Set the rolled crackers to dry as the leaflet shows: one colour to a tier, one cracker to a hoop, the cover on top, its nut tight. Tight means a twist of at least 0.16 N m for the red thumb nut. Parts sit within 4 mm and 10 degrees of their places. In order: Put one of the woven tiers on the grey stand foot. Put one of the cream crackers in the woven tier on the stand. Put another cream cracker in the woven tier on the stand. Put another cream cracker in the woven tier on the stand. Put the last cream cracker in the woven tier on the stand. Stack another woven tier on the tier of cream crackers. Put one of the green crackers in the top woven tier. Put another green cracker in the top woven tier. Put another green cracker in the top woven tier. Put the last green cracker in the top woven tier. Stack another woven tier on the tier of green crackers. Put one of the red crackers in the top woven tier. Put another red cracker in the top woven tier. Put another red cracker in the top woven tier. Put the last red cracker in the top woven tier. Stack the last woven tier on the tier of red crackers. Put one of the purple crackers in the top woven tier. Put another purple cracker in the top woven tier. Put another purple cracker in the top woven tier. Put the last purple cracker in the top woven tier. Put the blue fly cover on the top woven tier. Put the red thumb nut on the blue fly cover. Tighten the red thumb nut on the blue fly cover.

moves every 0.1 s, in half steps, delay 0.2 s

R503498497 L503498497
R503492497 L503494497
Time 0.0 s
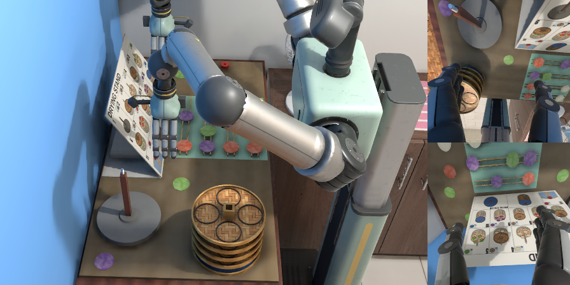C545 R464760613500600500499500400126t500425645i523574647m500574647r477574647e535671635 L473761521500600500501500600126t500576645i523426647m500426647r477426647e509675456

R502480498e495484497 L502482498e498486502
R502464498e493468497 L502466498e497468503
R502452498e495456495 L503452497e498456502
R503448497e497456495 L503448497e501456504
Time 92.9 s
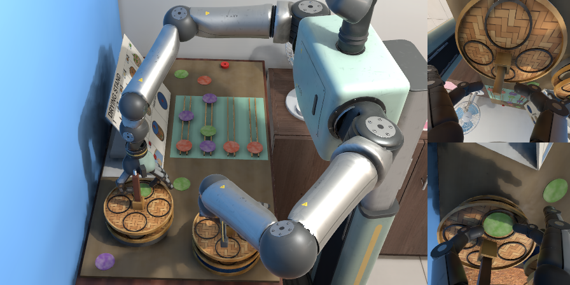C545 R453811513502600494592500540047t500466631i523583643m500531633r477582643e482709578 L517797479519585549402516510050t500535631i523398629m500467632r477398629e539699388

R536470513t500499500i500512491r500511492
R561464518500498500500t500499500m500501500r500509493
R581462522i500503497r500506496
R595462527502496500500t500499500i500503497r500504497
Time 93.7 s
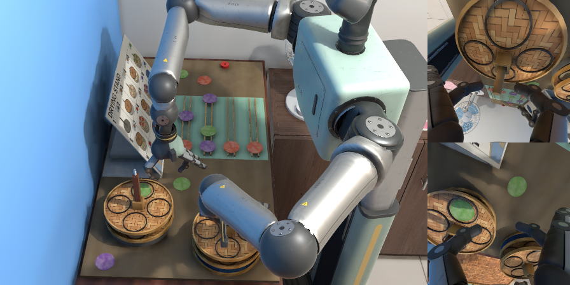C545 R476799520502600494590501543056t500462635i523599632m500536637r477602630e484701591 L517797479519585549402516510050t500535631i523398629m500467632r477398629e539699388

R568498592502494500500
R545512605502494498500
R525524613504494498500
R509530616504494500500
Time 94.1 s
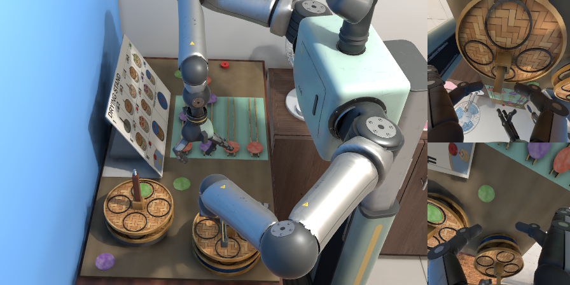C545 R495796536501600496588502547056t500462635i523599632m500536637r477602629e488697606 L517796479519585549402516510050t500535631i523398629m500467632r477398629e539699388

R501536614502494502500
R497538612502494502500
R497540612502494500500
R503540610502494500500
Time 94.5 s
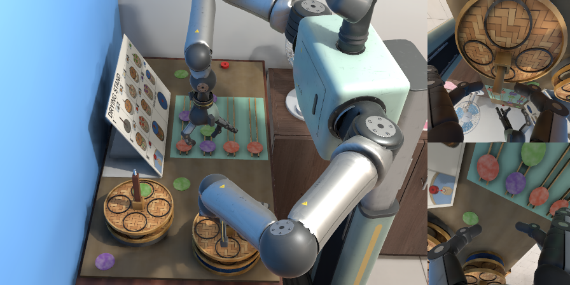C545 R498803560501600497586501551056t500462635i523599632m500536637r477602629e501702629 L517797479519585549402516510050t500535631i523398629m500467632r477398629e539699388

R511540606502494502500
R516546592
R518550570502496502500
R513548544
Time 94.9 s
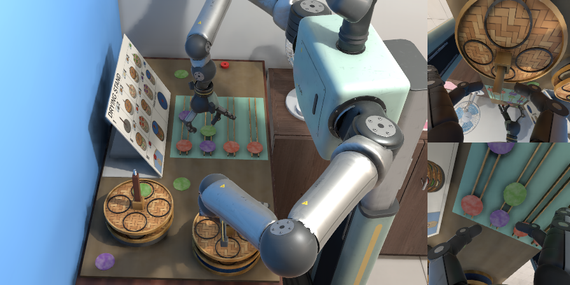C545 R498812584501600498584500554056t500462635i523599632m500536637r477602629e520707646 L517797479519585548402516510050t500535631i523398629m500467632r477398629e539699388

R509538520
R506522508
hold
hold
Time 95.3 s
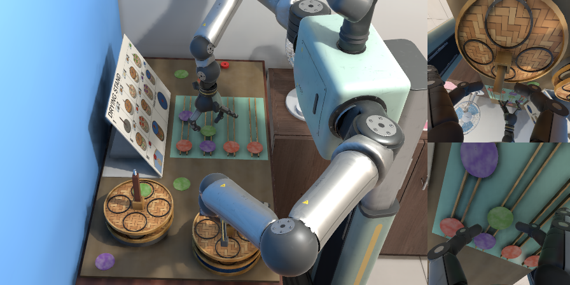C545 R501822595500600499583500556056t500462635i523599632m500536637r477602629e528710651 L517797480519586548402516510050t500535631i523398629m500467632r477398629e539699388

hold
hold
R500498498
R500498496
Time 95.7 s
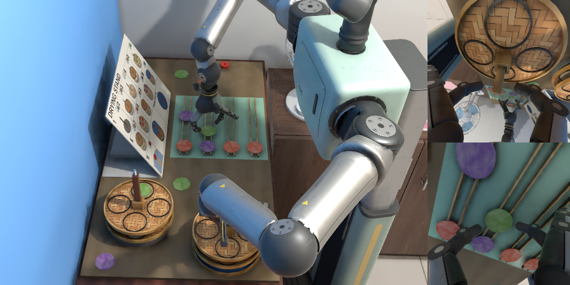C545 R501823595500600499583500556056t500462635i523599632m500536637r477602629e529710651 L517797479519585548402516510050t500535631i523398629m500467632r477398629e539699388

R502498496
hold
hold
hold
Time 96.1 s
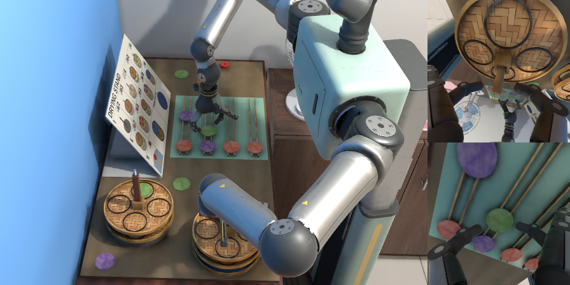C545 R501823595500600499583500556056t500462635i523599632m500536637r477602629e528710651 L517797479519585548402516510050t500535631i523398629m500467632r477398629e539699388

R504512500
R504522500
R504522500502500500500
R502514500
R502508500
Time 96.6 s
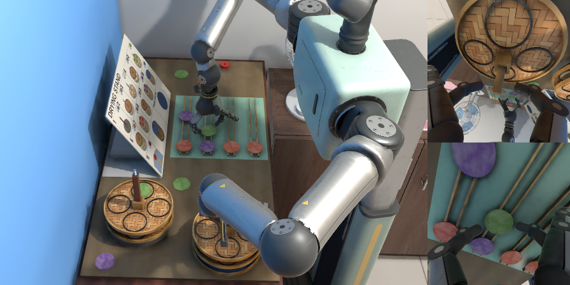C545 R501825595500600499583500556056t500462635i523599632m500536637r477602629e527711650 L517797479519585548402516510050t500535631i523398629m500467632r477398629e539699388

R502504500t500502498m500499498
R502504500t500502499m500498499
R502504500t500504499i500501499m500495499r500497502
R502504498t500502496i500504497m500498496r500500499
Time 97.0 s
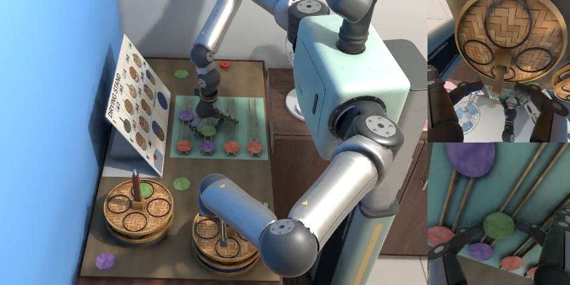C545 R501828595500600500583500556056t500462635i523599632m500536636r477602629e526712650 L517797479519585548402516510050t500535631i523398629m500467632r477398629e539699388

Rt500503496m500500499r500501499
Rt500500501i500502498m500498500r500501500
Rt500501503i500497503m500494501r500497503
Ri500494505r500494505
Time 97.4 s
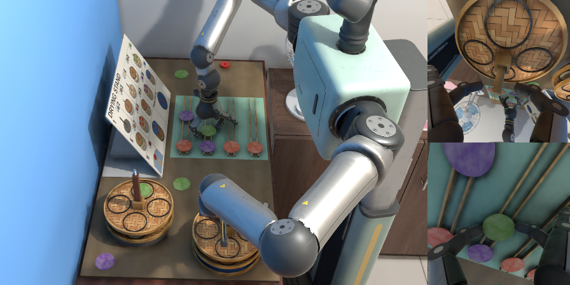C545 R501829595500600500583500556052t500465631i523601630m500534634r477601630e525712649 L517797479519585548402516510050t500535631i523398629m500467632r477398629e539699388

Rt500503500i500494505m500494498r500494505
R500500500i500494505m500496498r500494505
Rt500504498i500494505r500494505
Rt500504498i500494505m500496498r500494505
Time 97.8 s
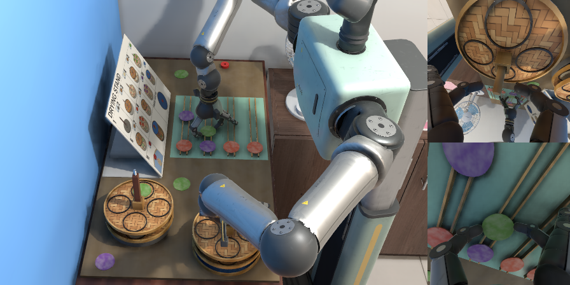C545 R502829595500600500583499556051t500464634i523600632m500532635r477599632e525712649 L517797479519585548402516510050t500535631i523398629m500467632r477398629e539699388

R500498498498502502500i500493505r500494505
R498488492498508502500i500492506r500493505
R497474480498516504500
R495462456498528502500i500493505r500496503
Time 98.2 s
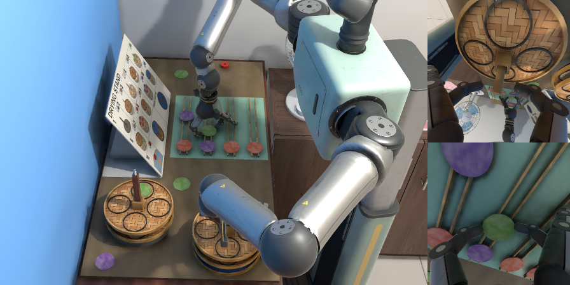C545 R502829595501600501583499555050t500465633i523598633m500533634r477598634e525712649 L517797479519585548402516510050t500535631i523398629m500467632r477398629e539699388

R490456434498538500500r500495503
R480450411498548500500
R473448399498556500500i500498501r500498501
R469452393498560500500r500497501
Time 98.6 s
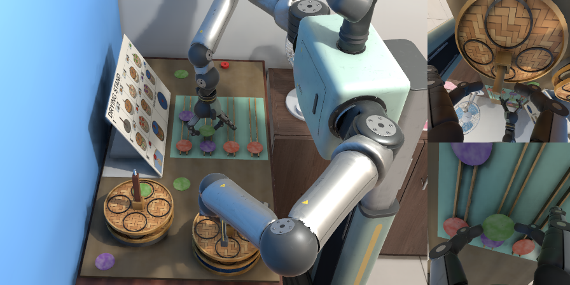C545 R500822587500600499592500538050t500465632i523590639m500533634r477591638e521711646 L517797480519586548402516510050t500535631i523398629m500467632r477398629e539699388

R467456395498560500500
R463456395498560500500i500498501r500496502
R459456395498560500500i500497501r500496502
R457462395498560500500e437478406
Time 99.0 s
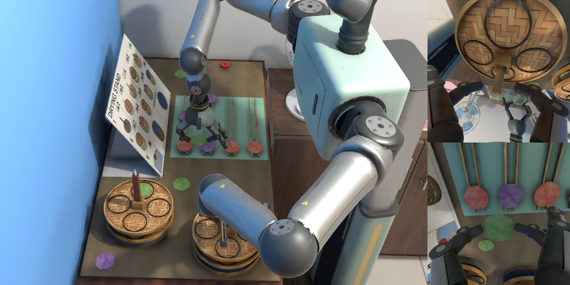C545 R493812564499600498600501496050t500465632i523588640m500533634r477586641e504710632 L517797479519585548402516510050t500535631i523398629m500467632r477398629e539699388

R455470393498560500500i500497501e441466396
R453480393498558502500e449480393
R455488391498560502500e459498393
R459496387496562502500e467494385 Le500502500
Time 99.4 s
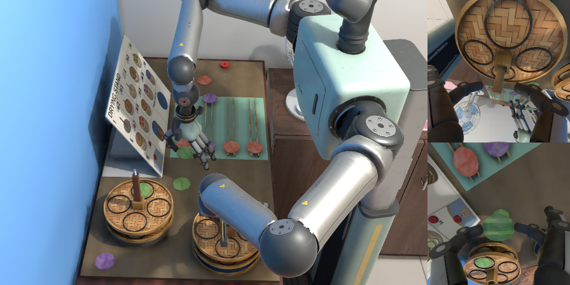C545 R483804541498600497588500453050t500465632i523584642m500533634r477582643e490705611 L517797479519586548402516510050t500535631i523398629m500467632r477398629e539699388

R463502389496560502500e477490383
R469506403498552502500
R474510419498542502500
R478518433498526502500
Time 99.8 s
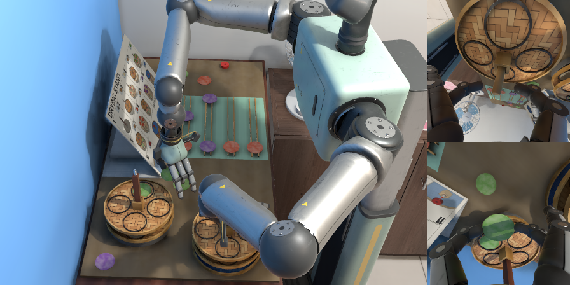C545 R473803517496600497559500419050t500465632i523583642m500533634r477582643e483703587 L517797479519585548402516510050t500535631i523398629m500467632r477398629e539699388

R478520441498512502500
R487526456
R493524474
R500516490
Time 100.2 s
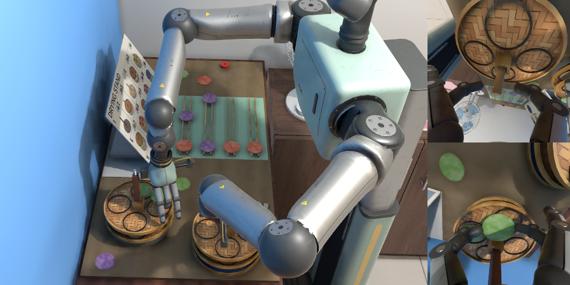C545 R467806501495600498540500408050t500465632i523583642m500533634r477582643e482708570 L517797479519585549402516510050t500535631i523398629m500467632r477398629e538698388

hold
hold
hold
hold
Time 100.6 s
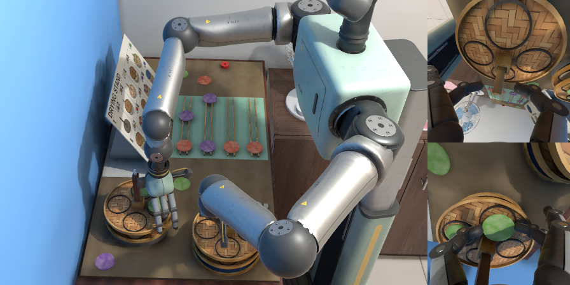C545 R466810497494600498540500408050t500465632i523583642m500533634r477582643e483710566 L517797479519585549402516510050t500535631i523398629m500467632r477398629e538698388

hold
R500498504
R500498506
hold
hold
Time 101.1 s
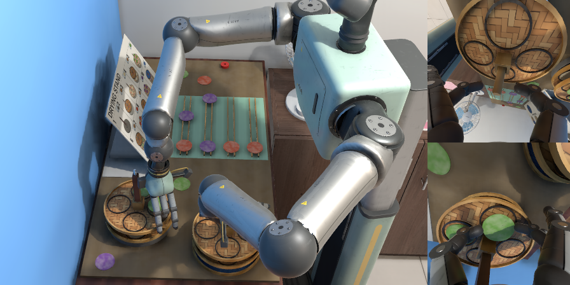C545 R466810497494600497540500408050t500465632i523583642m500533634r477582643e482710566 L517797479519585549402516510050t500535631i523398629m500467632r477398629e538698388

hold
R506500500
R508502500
R506502500
R504502502t500503499m500496499
